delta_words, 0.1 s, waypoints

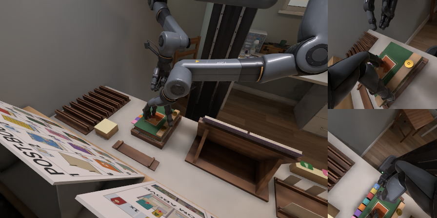R -20 382 624, -35 76 -55, 28 64 71, 18, tips 13 19 123, 24 55 124, 6 53 124, -14 43 56. L 19 432 457, 10 98 -14, 73 -17 -66, 93, tips 16 8 123, 29 -102 124, 6 -102 124, -18 -102 121. Base. Camera 513, 5 64 77, 100 -8 0

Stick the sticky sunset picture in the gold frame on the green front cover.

R left 1 tipnear 1 close 1t500500500i500500499m500499500r500500500 L right 2 up 4 tipaway 0 open 1t500499501i500499500m500499500r500500500 B500500499
